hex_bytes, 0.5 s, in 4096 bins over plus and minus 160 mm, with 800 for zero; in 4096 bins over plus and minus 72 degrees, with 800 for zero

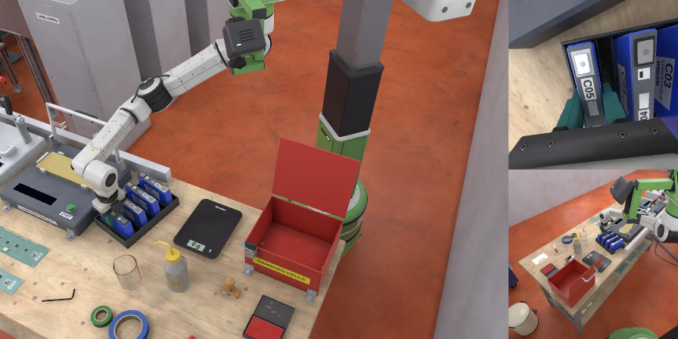R -477 1201 922, -6 100 4, 62 0 79, 31. Camera 1271, 0 72 69, 100 0 0

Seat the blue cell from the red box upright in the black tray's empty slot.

7FE7FF80080080080086E
